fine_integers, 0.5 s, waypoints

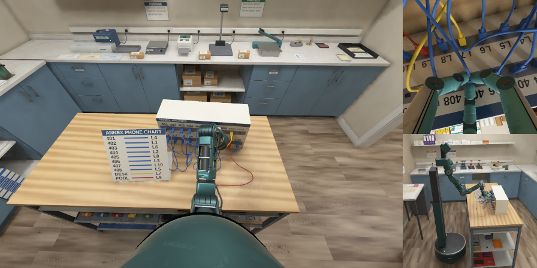R 634 -72 163, 74 2 -67, 47 69 54, 8, tips 0 -10 153, 9 5 151, -15 8 153. Base. Head 0 50. Camera 106 0 811, 64 0 -77, 0 -100 0
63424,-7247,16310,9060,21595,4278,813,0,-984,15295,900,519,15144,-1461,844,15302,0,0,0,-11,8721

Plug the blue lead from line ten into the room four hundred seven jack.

64900,-7524,16401,9062,21560,4277,0,0,-496,15146,-694,-419,14089,-1446,851,15293,12,0,4,-11,8721
